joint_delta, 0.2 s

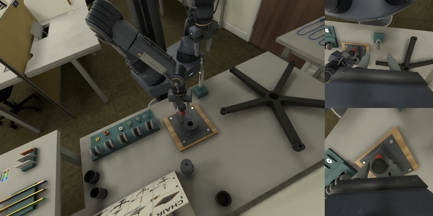R joints 1 26 13 124 -40 42 89, 359 -168 785, 0 0 -100, 71 70 0, 54. L joints -51 11 -5 107 -13 76 39, 295 31 987, 0 0 -100, 20 98 0, 50. Torso joints 404. Base. Camera 737 -421 1426, -56 22 -80, 57 80 -18

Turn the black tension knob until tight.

R537504543498479513288500 B500500500
